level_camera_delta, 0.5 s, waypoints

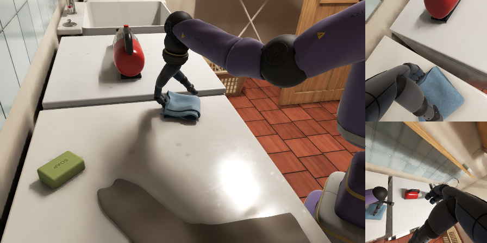R 157 -26 813, 0 100 0, -85 0 52, 83, tips 17 -11 104, 26 92 107, 7 92 107. L 5 410 731, 50 87 -2, 87 -50 -6, 73, tips 17 5 106, 26 -84 107, 7 -84 107. Camera 452, 2 56 83, 100 -4 0

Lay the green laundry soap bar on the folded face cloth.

R500500500 L456459461496510506502t500501500i500498500m500498499
